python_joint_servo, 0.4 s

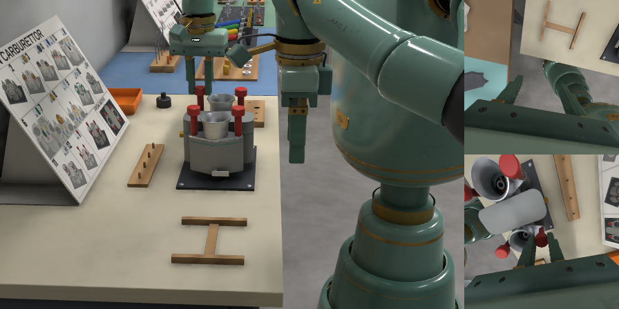R joints 75 45 -75 121 -144 121 145, 390 -175 152, 0 -1 -100, 92 -39 0, 23. L joints 64 60 -56 138 134 -134 105, 325 245 193, 0 0 -100, -28 -96 0, 72. Torso joints 374. Base. Camera 590 1008 529, -20 -89 -40, -98 22 -1
right.servo_j([1.309, 0.777, -1.308, 2.113, -2.509, 2.119, 2.536])
right.gripper.move(0.023)
left.servo_j([1.122, 1.055, -0.971, 2.405, 2.343, -2.331, 1.837])
left.gripper.move(0.072)
torso.move(0.374)
base.move(0.000, 0.000, 0.000)

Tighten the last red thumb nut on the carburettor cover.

right.servo_j([1.200, 0.749, -1.180, 2.113, -2.640, 2.254, 3.006])
right.gripper.move(0.017)
left.servo_j([1.118, 1.056, -0.971, 2.405, 2.340, -2.330, 1.836])
